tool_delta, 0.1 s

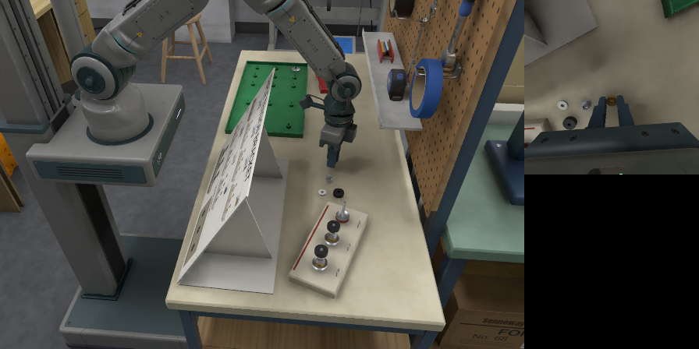R 172 696 838, 0 100 0, 45 0 89, 18. Base. Camera 1546, -1 66 75, 100 1 0

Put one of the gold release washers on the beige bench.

R500500511500500500491 B500500500
